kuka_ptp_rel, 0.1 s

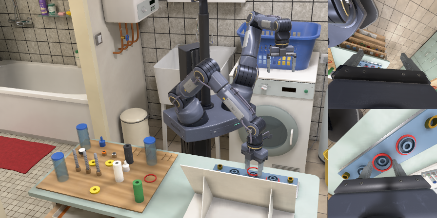R joints -14 52 -7 84 -20 50 102, 538 -119 71, 0 -1 -100, 98 20 0, 58. L joints -32 -31 -16 116 -24 89 -19, 247 281 353, 17 -11 -98, 56 83 0, 110. Torso joints 588. Base. Camera 1595 -1024 1125, -80 37 -47, 46 89 -8

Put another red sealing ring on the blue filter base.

R: PTP_REL {A1 -0.02, A2 -0.01, A3 -0.03, A4 0.15, A5 -0.01, A6 -0.14, A7 0.04}
R: GRIP(50.5)
